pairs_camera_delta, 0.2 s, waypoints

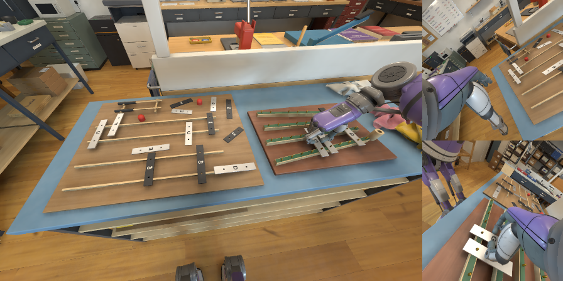R 349 7 473, 1 67 74, -99 10 -8, 10, tips 18 29 107, 19 63 108, 6 45 63, -10 43 56. L -475 1 189, 0 62 79, 14 78 -61, 96, tips 15 12 123, 21 -106 124, 4 -106 125, -13 -107 122. Base. Head -8 52. Camera 411, 0 -62 -79

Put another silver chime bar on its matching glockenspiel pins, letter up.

R: position x=+0 y=+0 z=+0 grip=-10 thumb thumb_x=+0 thumb_y=+4 thumb_z=-2 index index_x=+0 index_y=-4 index_z=-2 middle middle_x=+0 middle_y=+0 middle_z=+0 ring ring_x=+0 ring_y=+0 ring_z=+0 | L: position x=+0 y=+0 z=+0 | base forward=+0 left=+0 turn_left=+0.0
